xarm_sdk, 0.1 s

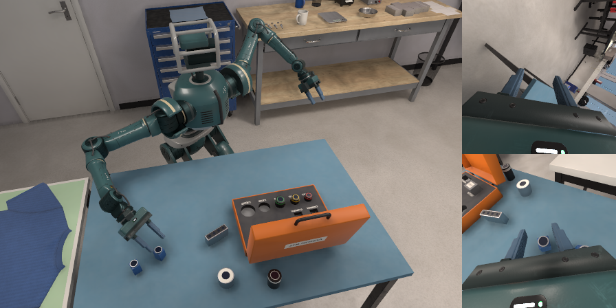R 419 -581 899, 80 19 -57, 23 -97 -1, 51. L 357 523 918, 70 0 -71, 71 -1 70, 60. Base. Camera 1025 -789 1857, -52 51 -69, 71 70 -3
right.set_servo_cartesian([418.8, -580.6, 899.3, -179.4, -55.2, 12.9])
right.set_gripper_position(392)
left.set_servo_cartesian([356.6, 523.3, 917.8, 135.2, -0.1, 89.6])
left.set_gripper_position(461)
base.move(0.0, 0.0, 0.0)

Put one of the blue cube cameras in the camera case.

right.set_servo_cartesian([418.2, -581.4, 889.3, -179.8, -55.1, 13.3])
left.set_servo_cartesian([356.5, 523.4, 918.0, 135.1, -0.1, 89.6])
base.move(0.3, 0.1, 0.0)
